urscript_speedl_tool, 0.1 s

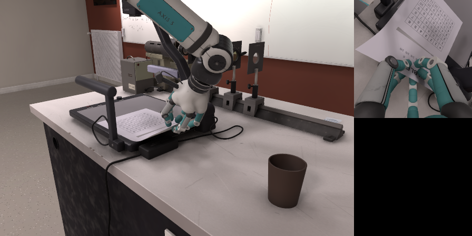R -11 297 766, -40 82 41, 85 18 49, 21, tips 0 -18 146, 17 -6 146, 11 15 146, -12 16 146, -19 -6 146. Camera 379, -1 35 94, 100 2 0

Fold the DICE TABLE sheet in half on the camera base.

speedl(in_tool([0.001, 0.000, -0.008, 0.00, 0.00, 0.00]), a=5)
rq_move(230)
set_thumb([0.000, 0.015, 0.011])
set_index([0.000, 0.000, 0.000])
set_middle([-0.014, -0.011, 0.005])
set_ring([0.017, -0.023, 0.004])
set_little([0.019, 0.007, 0.006])
